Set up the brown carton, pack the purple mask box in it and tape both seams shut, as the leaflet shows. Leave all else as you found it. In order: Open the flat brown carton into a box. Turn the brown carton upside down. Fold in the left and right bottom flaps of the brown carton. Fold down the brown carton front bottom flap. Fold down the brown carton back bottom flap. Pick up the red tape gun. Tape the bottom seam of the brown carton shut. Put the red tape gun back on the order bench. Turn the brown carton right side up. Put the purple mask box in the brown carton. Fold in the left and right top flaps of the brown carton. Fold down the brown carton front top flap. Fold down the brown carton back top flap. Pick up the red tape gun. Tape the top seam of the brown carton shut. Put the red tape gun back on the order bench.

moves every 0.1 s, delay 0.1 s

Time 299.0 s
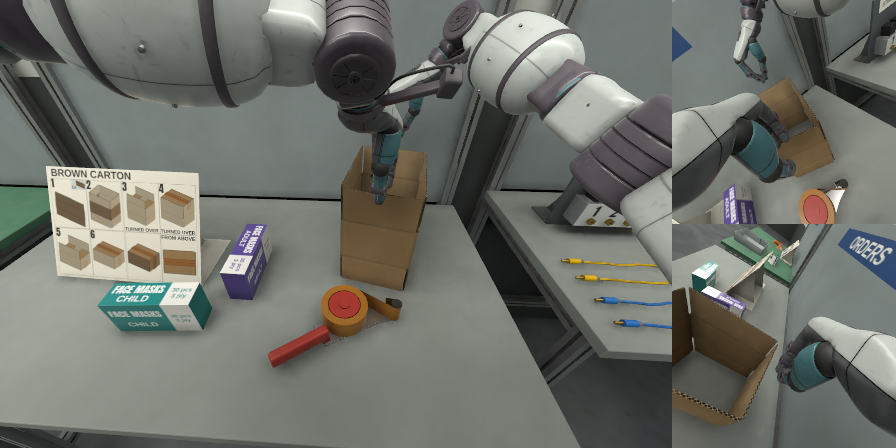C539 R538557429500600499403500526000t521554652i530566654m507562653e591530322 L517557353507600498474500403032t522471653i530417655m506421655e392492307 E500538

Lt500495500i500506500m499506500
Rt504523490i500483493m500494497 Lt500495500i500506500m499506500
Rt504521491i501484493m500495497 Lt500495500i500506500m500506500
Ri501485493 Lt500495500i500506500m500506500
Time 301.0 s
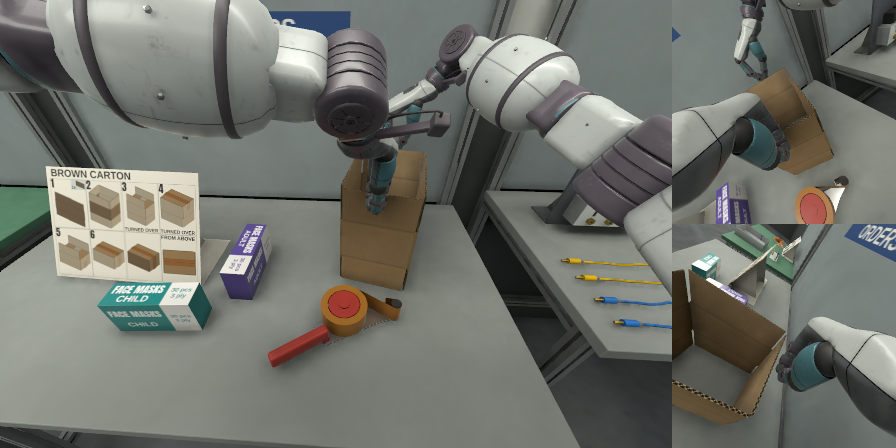C539 R538568428500600500403500526000t521555652i530566655m506561653e594536321 L516568354506600498474500403000t519448652i526436654m506440653e392497309 E500538

R497501489t503515494i500487495m500497499 L503500511
R497500489 L504498512
R498500489 L504498513
R497500490t502513495i499489496 L504499513
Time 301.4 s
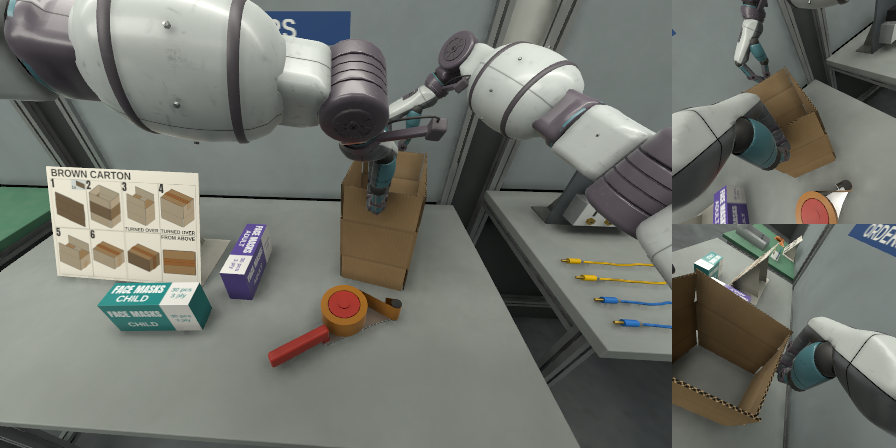C539 R538570425500600500404500526000t521555652i531566655m506561653e599538319 L517569357506600498474500403000t519448652i526436654m506440652e394499310 E500538

R497501490t502512495m501498498 L503500513e505499502
R496501490i499490496m501498499e510500495 L503501513
R496501489t502513495i499489496 L503502513
R497502489t503520491i499485493m500495497 L503503513
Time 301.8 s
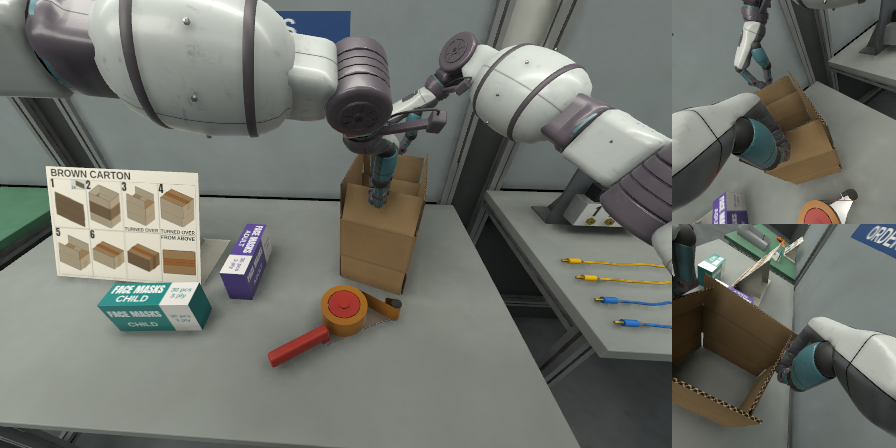C539 R537570421500600500404500526000t521555652i530566655m506561653e604539317 L518569362506600498474500403000t519448652i526436654m506441652e396498311 E500538

R497504490m500495497 L504504513
R497504490 L504505513
R497506491t504525489i498482492m501494497 L503506512
R498507491 L502507512
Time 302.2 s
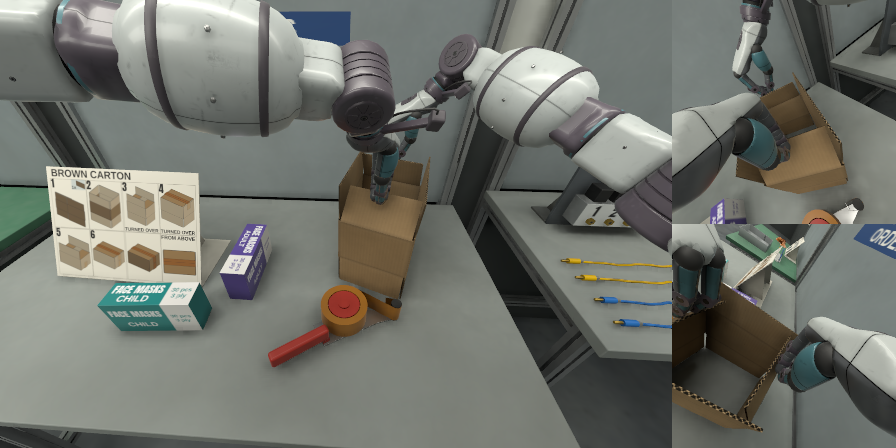C539 R535571416500600500404500526000t521555652i531565654m506561653e608541315 L520570368506600498474500403000t519448652i526436654m506441652e398500313 E500538

R497508491 L502508511
R497509492t504523490i498483492 L502509510
R498510493t504521491i498484493m501495498 L502508509e505501502
R499510493i497484493m501495497 L502508508
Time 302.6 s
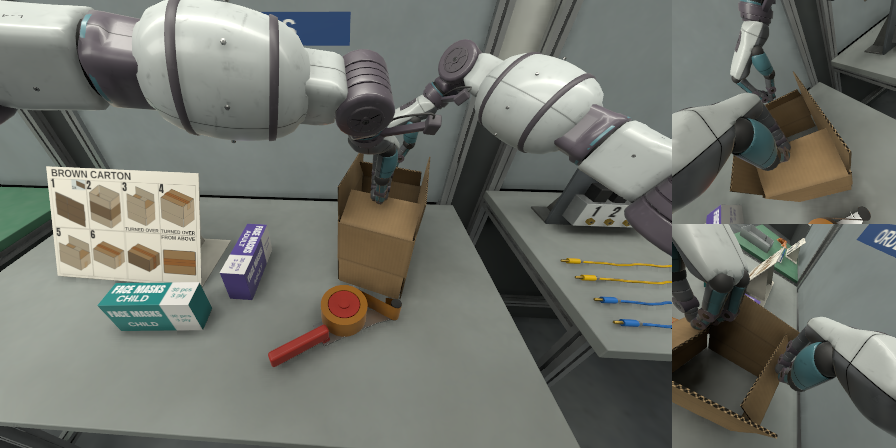C539 R534573413500600500404500526000t521556652i532565654m506561653e610543313 L521573372506600498474500403000t519448652i526436654m506440652e400503315 E500538

R499508495t503521491 L502506506
hold
Rt504522490
Rm500494497 Li503518492
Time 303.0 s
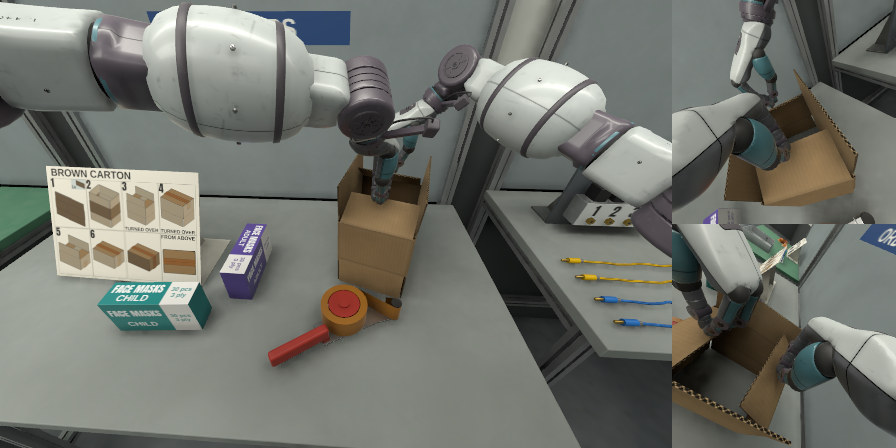C539 R534574411500600500404500526000t520555652i530566654m507561653e612544312 L522575374506600498474500403000t519449652i526437654m506440652e401503316 E500538

Ri500483492
hold
hold
Rt504524489i497483492
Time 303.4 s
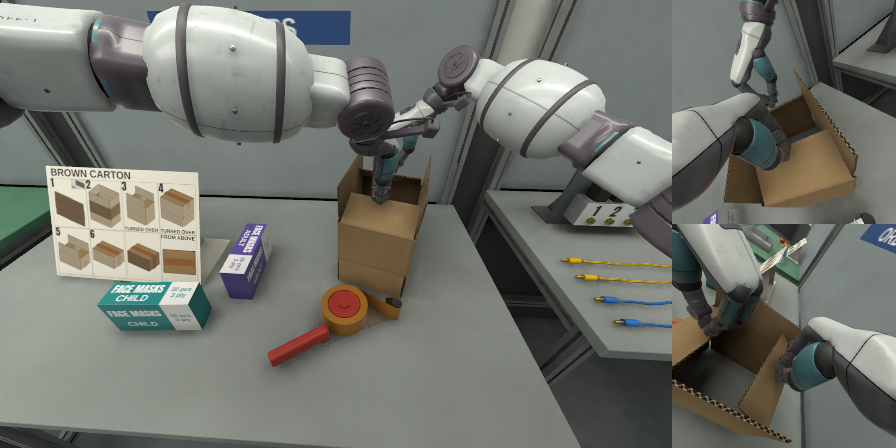C539 R534575411499600500404500526000t521556652i532565654m506561653e612544312 L522575374506600498474500403000t519448652i526436654m506440652e401503315 E500538

R500502499i497483492
hold
Ri498482492
R499503500 L500502501
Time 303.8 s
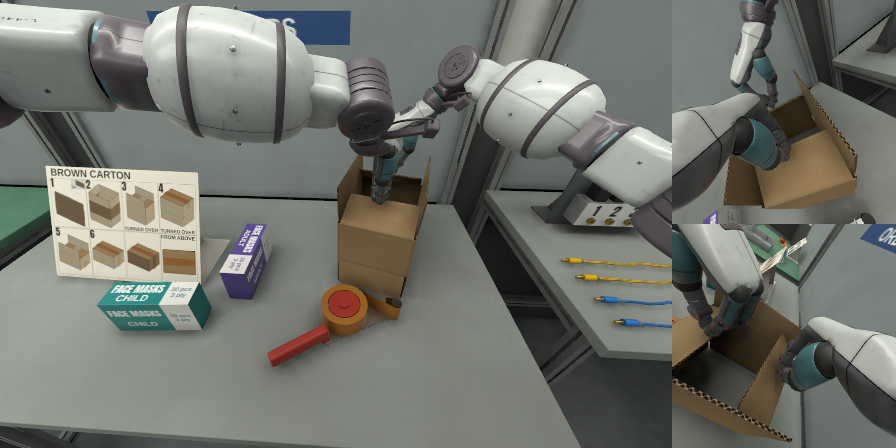C539 R534575410500600500404500526000t520556652i531565654m506561653e612544312 L522575374506600498474500403000t519448652i526436654m506440652e401503315 E500538

R499503498i498482492 L501504502
R499504498 L501506504
R499504498t505522490i501482492e503498498 L501507504
R499505497t504520491i497484493 L501507503
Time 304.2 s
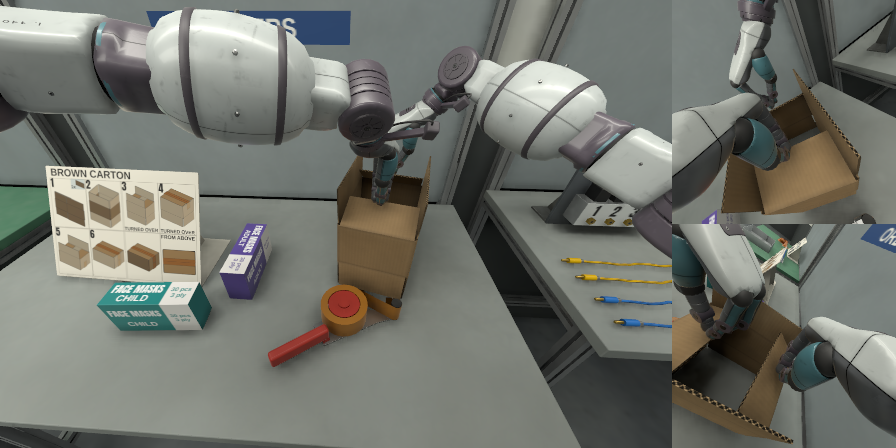C539 R533575410499600500404500526000t520557651i532565654m506561653e613544312 L522576375506600498474500403000t519448652i526436654m506440652e402504316 E500538

R499505497i497484493 L501507502
R499506497t504522490i499483493 L501507502
R499506498t505522490 L501507503
R499506498t504521491i499483493 L501507503
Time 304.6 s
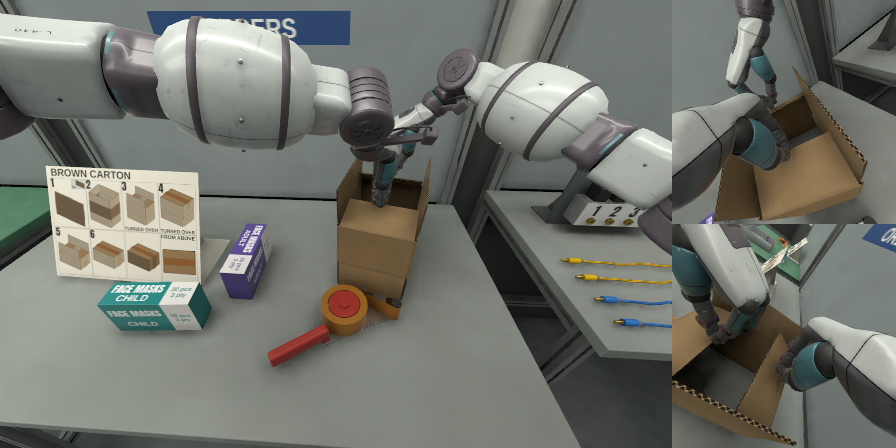C539 R533576409500600500404500526000t520556651i530566654m506561653e614544311 L522578376506600498474500403000t519448652i526436654m506441652e402505316 E500538

R499506497t504520491i498484493 L501506502
R499506497t504519491i498485493m500495497 L501506501
R499507497t504519492 L501506502
R499507497t504520491 L501507502
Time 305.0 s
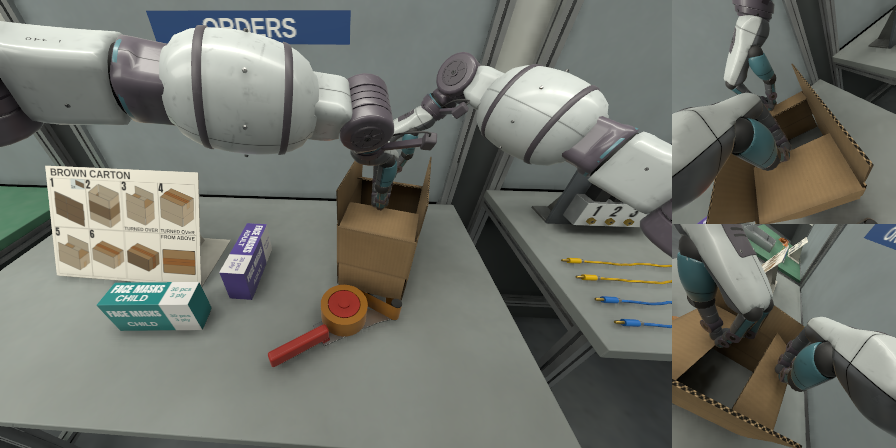C539 R533578408500600500404500526000t520556651i531565654m506561653e615545310 L522580376506600498474500403000t519448652i526436654m506440652e403507317 E500538

R499508498t504523490i497483492m501494497 L500507502
R500508499 L500507501
R500508499 L501507501
R500508500t505520491i498484493m501495497 L501508501e502501501
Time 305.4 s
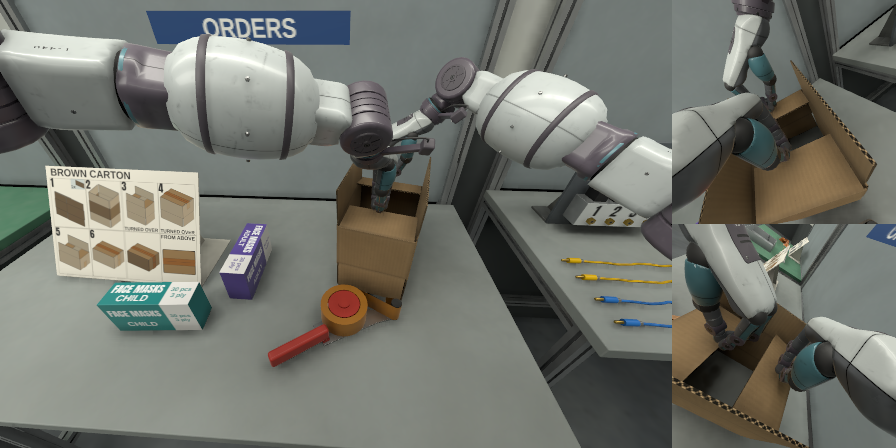C539 R532579407499600500403500526000t520557651i531565654m505561653e615546310 L522583377506600498474500403000t519448652i526436654m506440652e403508317 E500538

R500509500t504519492i499485494 L501507502
R500509500t505520491i499484493 L501506502
R500509500 L501507502
R500509500 L500507501
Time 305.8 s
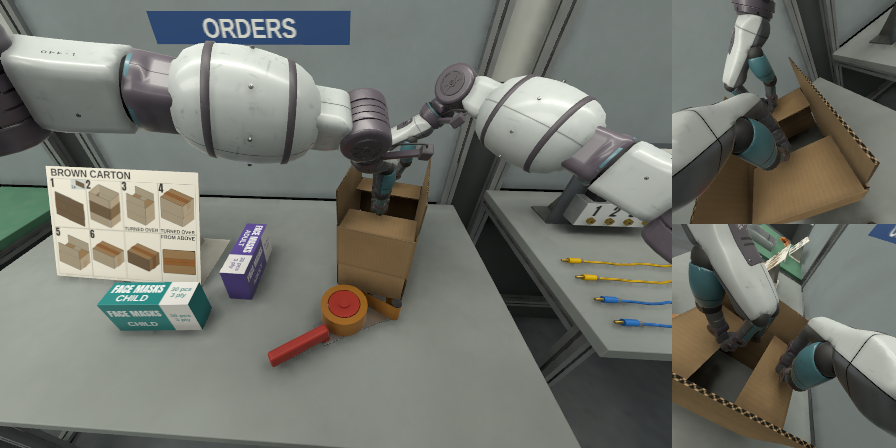C539 R532582406499600500404499526000t520557651i530566655m506562653e616547309 L523585377506600498474500403000t519448652i526436654m506440652e404509318 E500538

R500508500t505521491i499483493m501494497 L500506501
R500508499 L500506500
R499508499 L500506500
Rt504520492i498484493
